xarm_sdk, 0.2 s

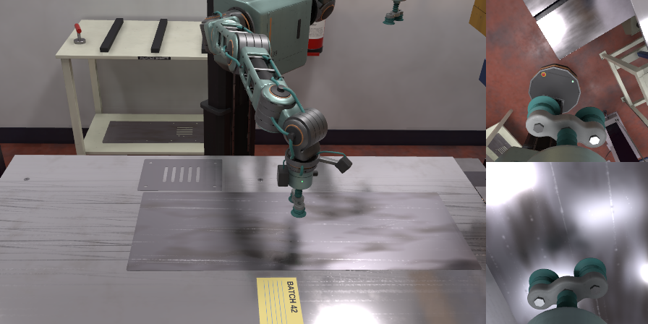R 650 -585 43, 0 0 -100, 71 -71 -1, 40. L 504 -5 289, 0 0 -100, 0 -100 0, 40. Camera 1175 -1339 727, -57 63 -53, 73 68 2
right.set_servo_cartesian([650.1, -584.8, 42.8, -179.6, 0.0, 45.0])
right.set_gripper_position(850)
left.set_servo_cartesian([503.5, -4.7, 288.8, 180.0, 0.1, 0.0])
left.set_gripper_position(850)

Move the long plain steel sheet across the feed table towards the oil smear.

right.set_servo_cartesian([650.2, -585.1, 42.4, -179.8, -0.1, 45.0])
left.set_servo_cartesian([503.3, -4.4, 288.8, 180.0, 0.1, 0.0])
